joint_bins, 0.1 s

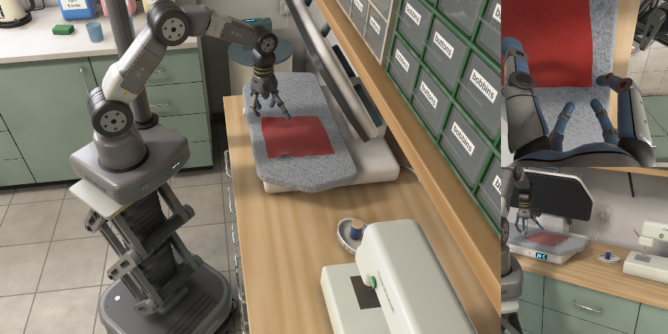R joints -63 37 82 0 60 -113, 226 401 138, 1 1 -100, -100 8 -1, 103, tips 0 -95 110, 31 0 123, 0 22 123, -32 0 124. Torso joints 301. Camera 898 -470 897, -48 56 -67, 78 62 -3

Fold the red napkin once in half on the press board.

129 130 125 128 129 133 207 128 129 128 128 128 128 128 128 128 128 128 128 128
